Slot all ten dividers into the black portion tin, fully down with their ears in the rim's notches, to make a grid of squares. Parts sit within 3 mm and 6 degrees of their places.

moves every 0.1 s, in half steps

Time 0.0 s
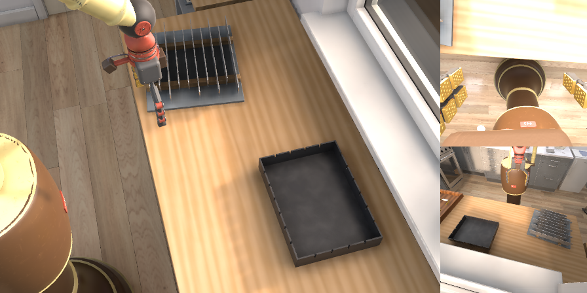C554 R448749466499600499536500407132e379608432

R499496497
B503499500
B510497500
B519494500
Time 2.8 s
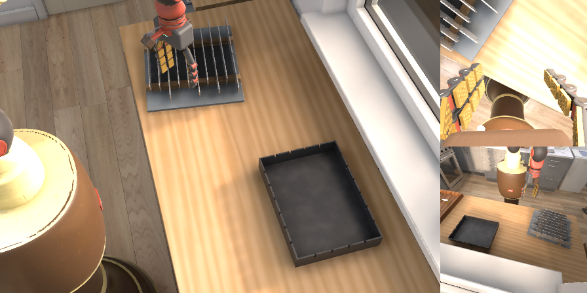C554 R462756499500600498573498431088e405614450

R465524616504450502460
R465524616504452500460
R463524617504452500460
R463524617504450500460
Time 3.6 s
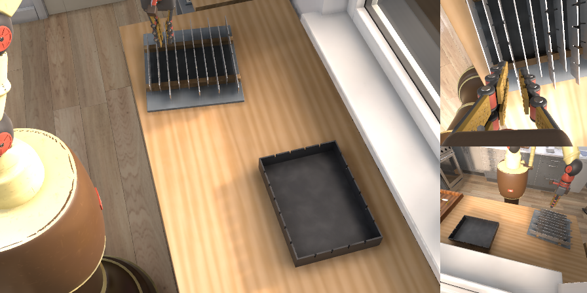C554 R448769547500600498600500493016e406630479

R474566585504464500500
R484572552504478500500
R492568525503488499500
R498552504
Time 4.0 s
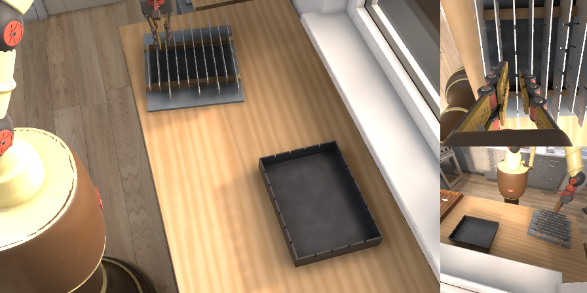C554 R444783560500600499599500511016e407642491

R499532497
R500512496
R500504496502500501500
hold
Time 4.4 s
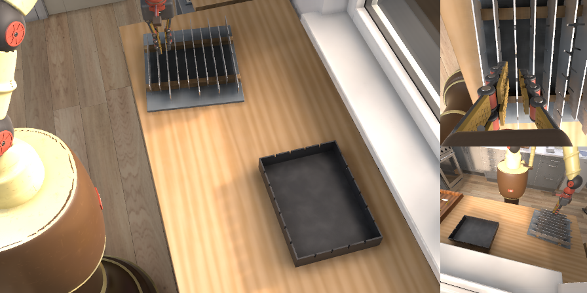C554 R444788560500600500599500512016e408645492

hold
hold
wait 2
R498492495
hold
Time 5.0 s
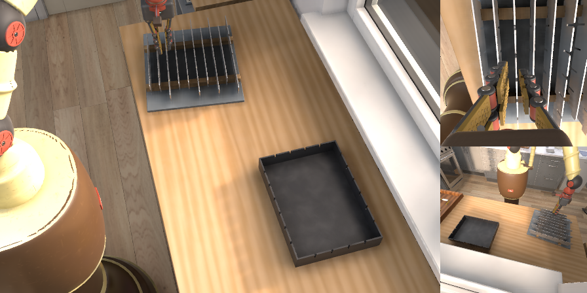C554 R444788560500600500599500512016e408645492

R498492495
hold
hold
hold
R501504498
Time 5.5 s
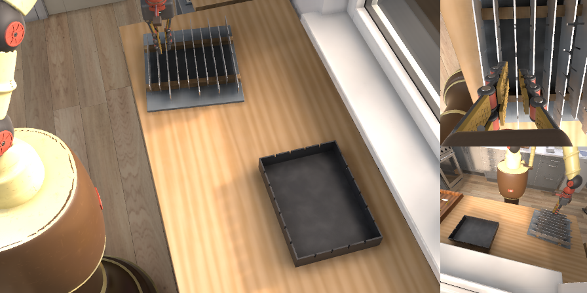C554 R444788560500600500599500512016e408644492

R503510499
R503524497
R505534498498502499500
R503540497
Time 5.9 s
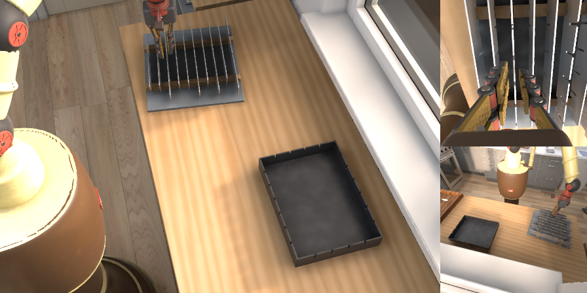C554 R445794560500600499599500511016e409648494

R501538498
R499526497
R498516495
R499504497
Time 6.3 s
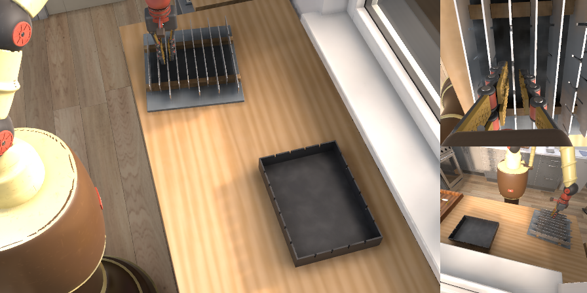C554 R445799560500600499599500511016e411652496

hold
hold
R499496497500500500484
hold
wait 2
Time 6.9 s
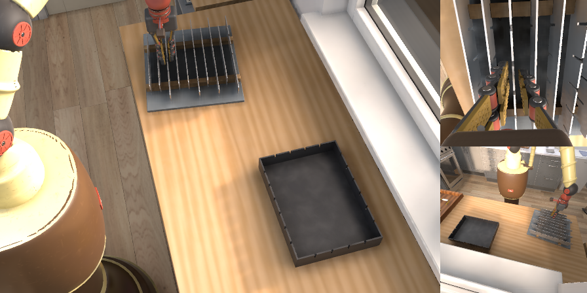C554 R445800560500600499599500511012e411653497

hold
hold
hold
hold
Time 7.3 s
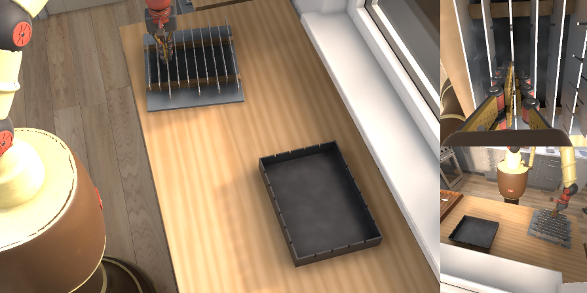C554 R445800560500600499599500511002e411653497

hold
hold
hold
hold
R499482497
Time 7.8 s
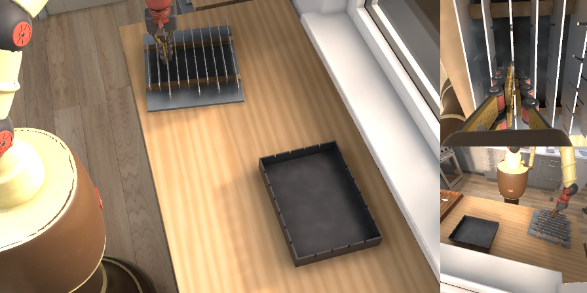C554 R445800560500600499599500511001e411653497

R499464497
R499434497
R503414493
R526408470
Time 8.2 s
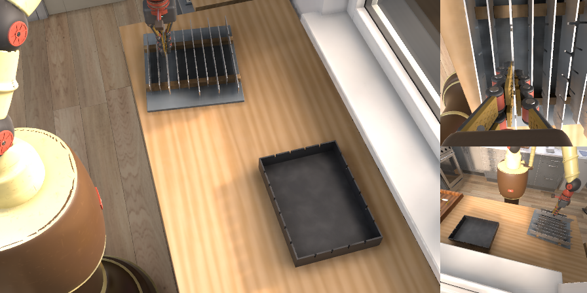C554 R446789560500600499599500511001e409646493

R551420442500498500500
R578450414
R594474403499496502500
R599494397
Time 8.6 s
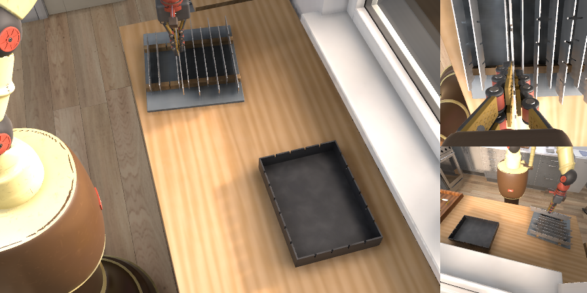C554 R460778545500600500599500513001e414637481

R598496399498496499500
R596496398499496497500
R596494398
R597496396499496497500
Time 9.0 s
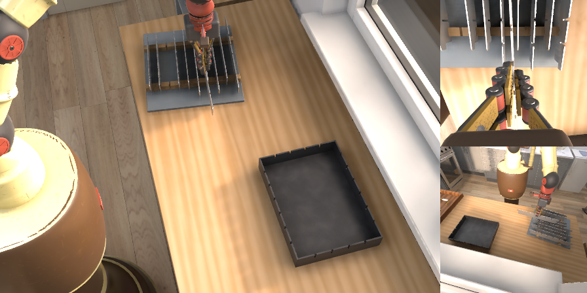C554 R480778525499600500599501515001e424636471

R598496394
R599496397499496497500
R599496397
R598496399498496499500
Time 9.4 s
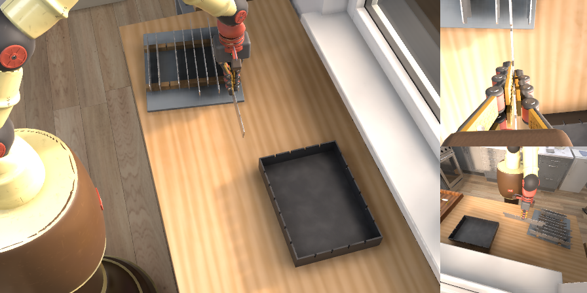C554 R497778507500600500598500517001e434637461

R597496396
R598494399499496497500
R597498396
R599496397499498497500
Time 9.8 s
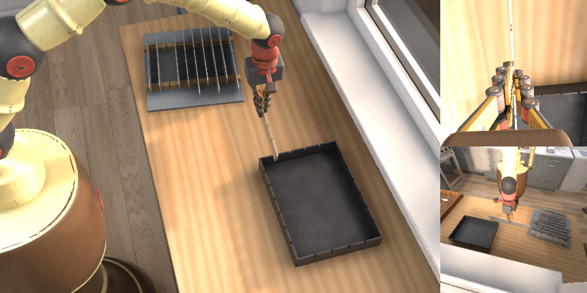C554 R520778484499600500598501520001e445642450

R597496396499498497500
R598496399499496497500
R596496398
R598496399499496497500
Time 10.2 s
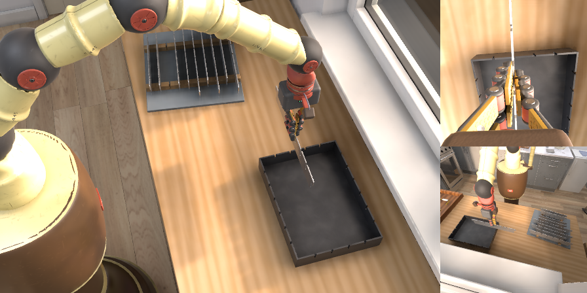C554 R540778464500600500598501522001e455649440

R596496398
R596500398499496497500
R593504401
R580520415
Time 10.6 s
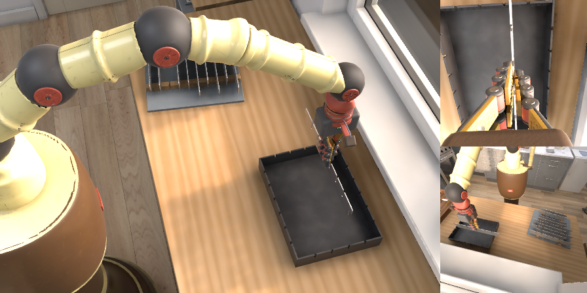C554 R560779443500600500597500524001e466661430

R563534436501498498500
R533538464
R512530488
R497514503
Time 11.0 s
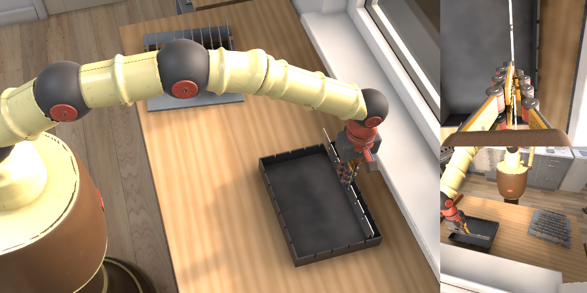C554 R569787433500600500597500525001e472673425

hold
R497494503498500499500
hold
hold
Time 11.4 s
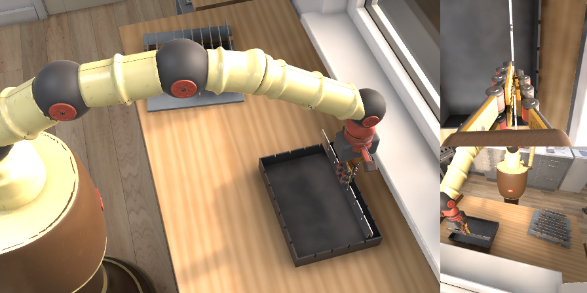C554 R568787434500600499597500525001e472674425

R497500501
R495502502500500500500
R494504504499500502500
R496504505
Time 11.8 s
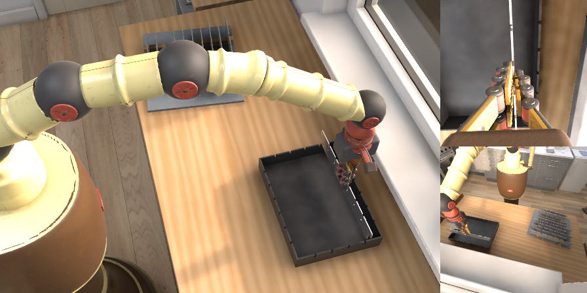C554 R568789434499600499597501525001e472675425

hold
hold
hold
hold
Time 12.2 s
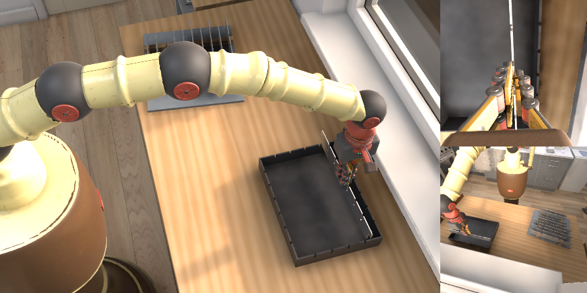C554 R569789434499600499597501525001e472676426

hold
R495496502
R495498502
R495502502
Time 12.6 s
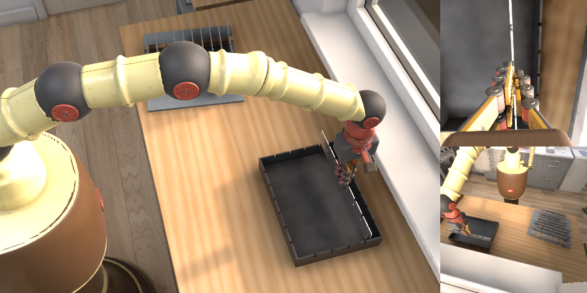C554 R568790435499600499597501525001e472675426

R495510502
R495522502
R497532503
R497534501
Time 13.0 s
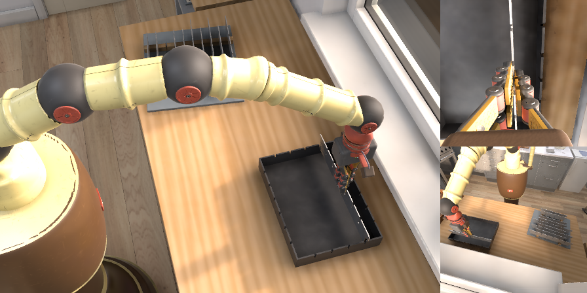C554 R568794435499600499597501525001e473679426

R497528501
R496520500
R496514500
R496512500
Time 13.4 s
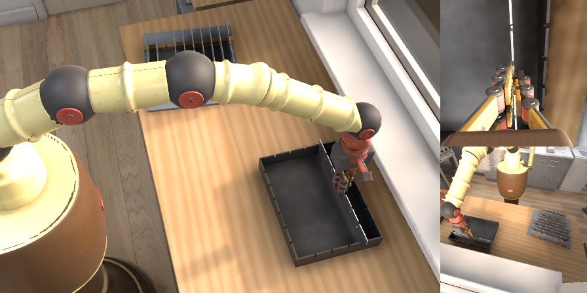C554 R568800435499600499597501525001e474682426

R497512501500500500514
R497506501500500500510
hold
hold
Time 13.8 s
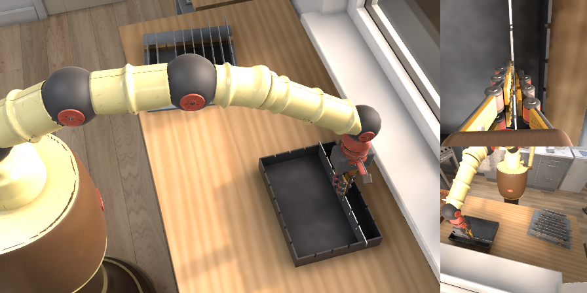C554 R568802435499600499597501525007e475684426

hold
hold
hold
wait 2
R495496502
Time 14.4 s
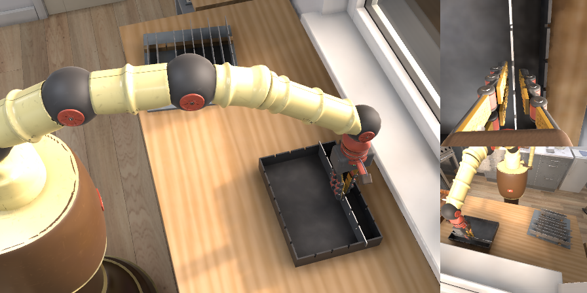C554 R568802435499600499597501525016e475684426

R494496504
R494496504
hold
hold
R496484500
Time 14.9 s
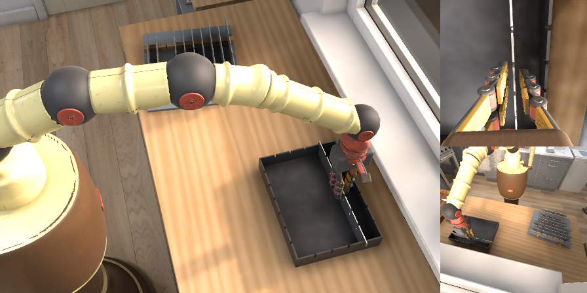C554 R568802435499600499597501525016e474684426

R495468502
R490440509
R480424522500502500500
R458424552
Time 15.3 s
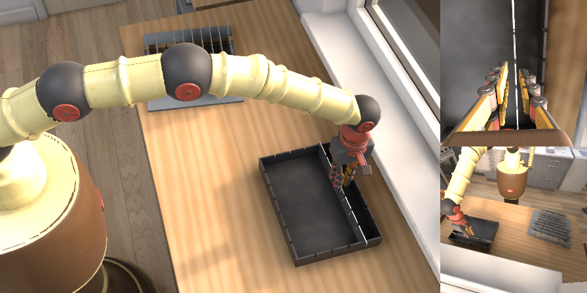C554 R566793437499600499597501525016e472675427

R433444580500502500500
R417468601500502500500
R415484607499504502500
R415496607499504502500
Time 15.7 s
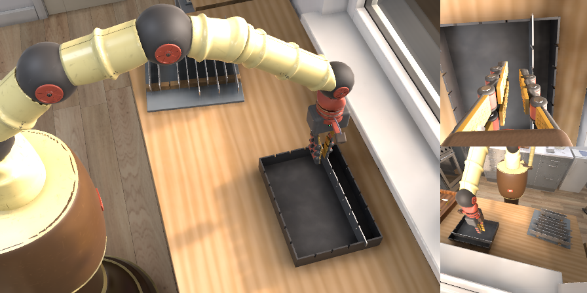C554 R552785455500600499597500523016e463660437

R415498605
R414496604502504501500
R414494604
R414496604502504501500
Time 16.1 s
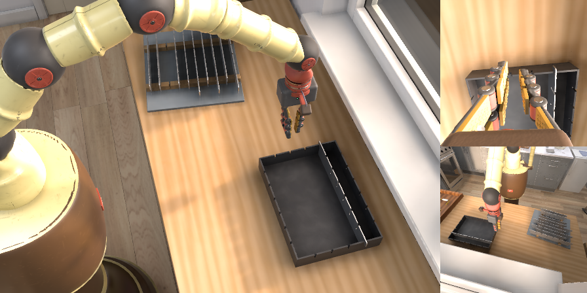C554 R537785474500600499598500520016e454653448

R415496605
R415498605501502503500
R416496603501504503500
R416498603502504501500
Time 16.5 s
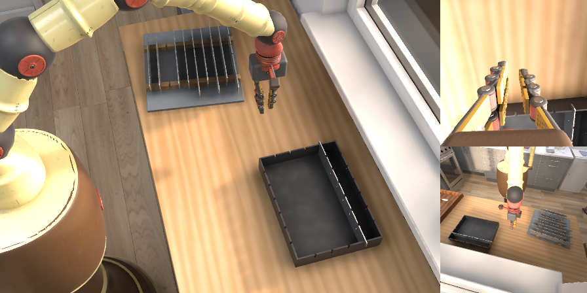C554 R520785496500600498598501519016e446649459

R414496602
R414496602502502501500
R416494603502504501500
R416496603
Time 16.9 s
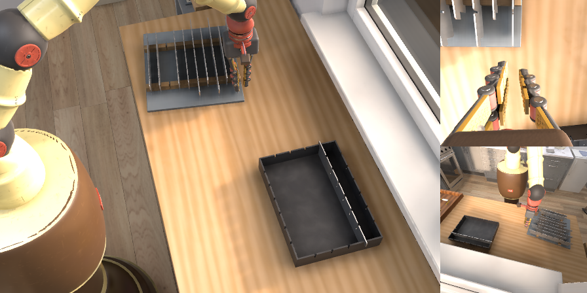C554 R501785520500600499599500516016e437648470

R416496603502504501500
R414496602
R414496602502504501500
R414498602
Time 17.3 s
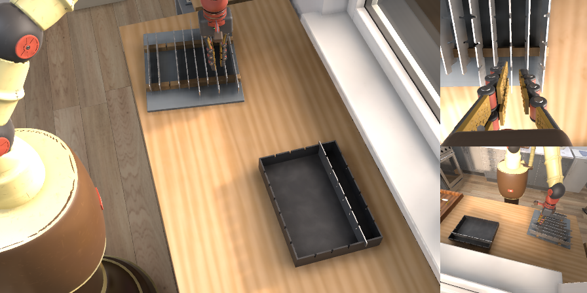C554 R484785541500600499599500513016e428649481

R418500600502504501500
R427506588
R441514571
R461518544
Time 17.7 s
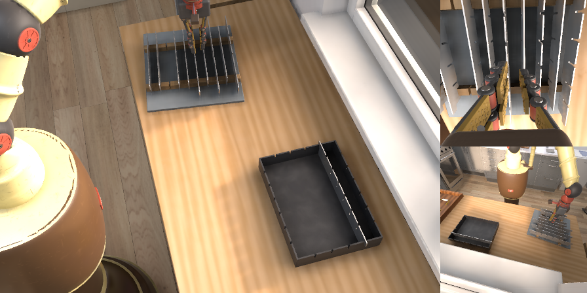C554 R470787560501600498599500512016e421653492

R481518520
R494510504
R499502497502502501500
hold
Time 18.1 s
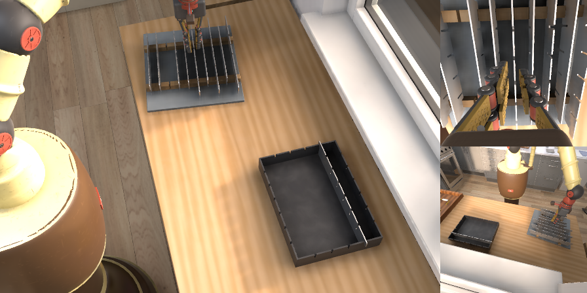C554 R467790563500600499599500511016e420656494

hold
hold
hold
hold
R501496494
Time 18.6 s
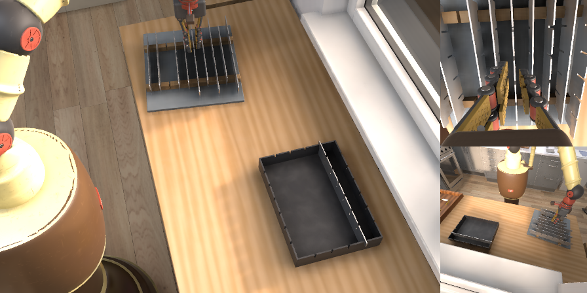C554 R467790563500600499599500511016e420656494

hold
R501496494
hold
R499496497
hold
R499498497
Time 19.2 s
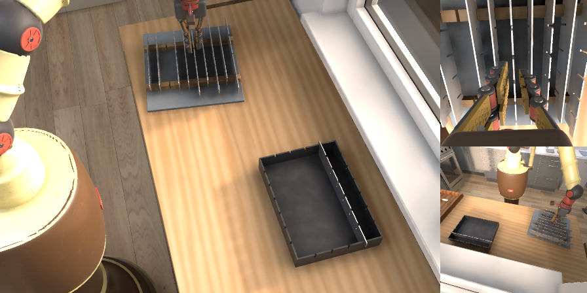C554 R468790563500600499599500511016e420656494

R499502497
R499510497
R499520497
R499528497
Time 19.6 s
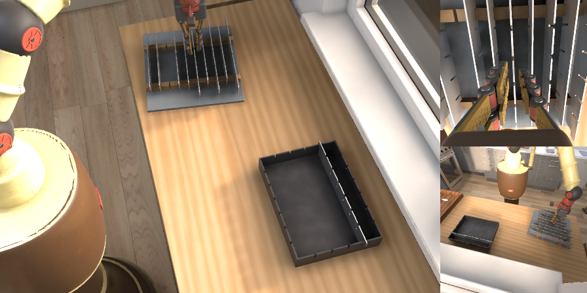C554 R468792563500600499599500511016e421657494

R499532497
R499528497
R499518497
R497508497
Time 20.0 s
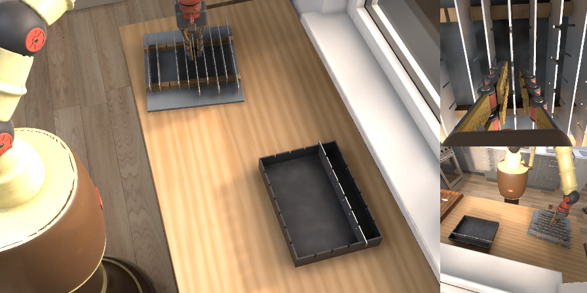C554 R468799563500600499599500511016e422661496

R497502497
hold
R499496497500500500484
hold
hold
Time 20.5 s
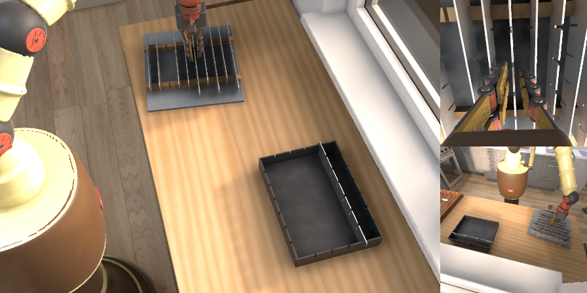C554 R468800563500600499599500511016e422662496

hold
hold
hold
hold
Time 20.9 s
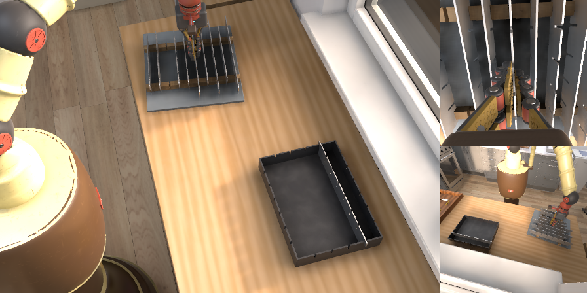C554 R468800563500600499599500511002e422662496

hold
hold
hold
hold
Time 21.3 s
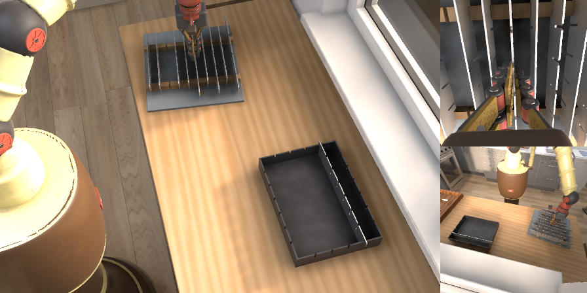C554 R468800563500600499599500511001e422662496

hold
R499484497
R499468497
R499438497
R501416492
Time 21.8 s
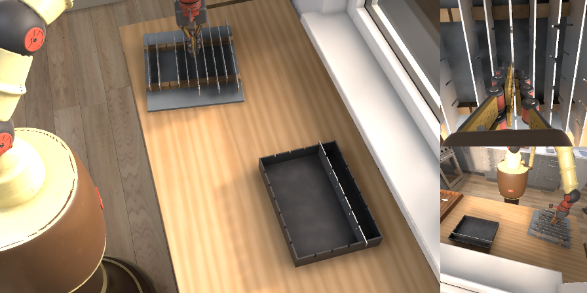C554 R468795563500600499599500511001e421658495

R518406469
R538418436500498500500
R561446409500496500500
R575472391499496502500
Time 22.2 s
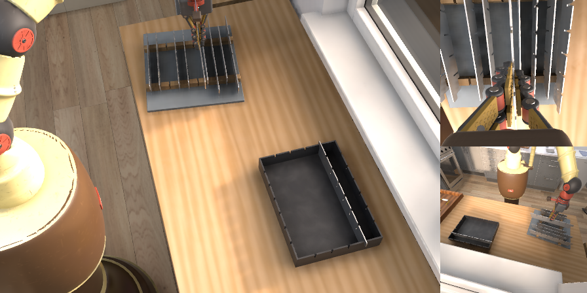C554 R475779552501600500599499512001e422646485

R579492384
R579494384498496499500
R576496385
R576494385499496497500
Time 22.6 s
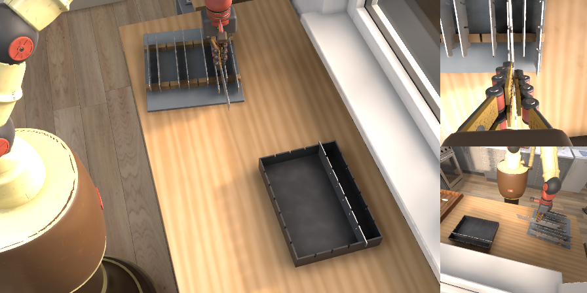C554 R491779529499600500599501515001e430643473

R577496383
R577496383498496499500
R579496384
R579496384498496499500
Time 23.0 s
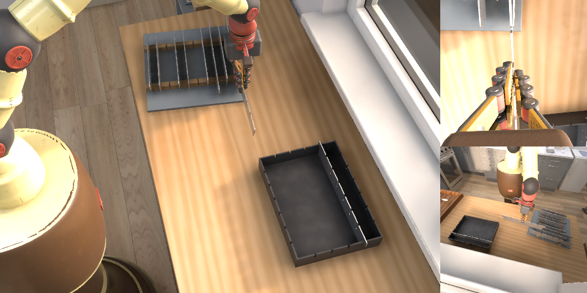C554 R506779506499600500599501517001e438642462

R579496384
R577496383499496497500
R576496385
R576496385498496499500
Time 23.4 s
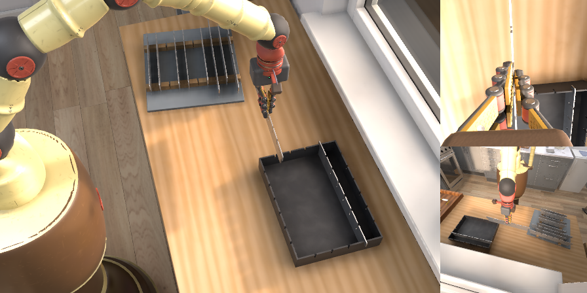C554 R522779483500600500598500520001e446644450

R576496385
R579496384500496500500
R577496383
R577496383499496497500
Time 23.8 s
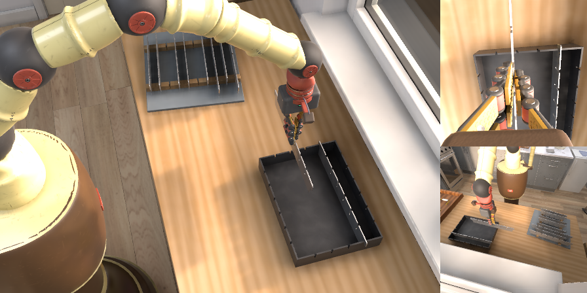C554 R538779460499600500598501522001e454649438

R576498385
R574504388499496497500
R564518403
R550530424
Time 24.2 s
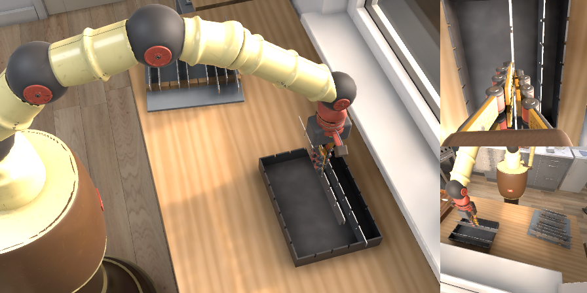C554 R553781438499600500597501524001e463657427

R527534457
R512526483
R500512500
hold
